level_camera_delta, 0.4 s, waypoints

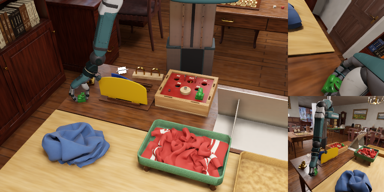R -365 957 1211, 1 100 -7, -99 -1 -17, 35, tips 15 21 124, 21 70 125, 4 71 125. Base. Camera 972, -3 62 78, 100 5 0

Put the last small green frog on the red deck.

R502459500500500500486t502525493i499483495m500491497 B500500500
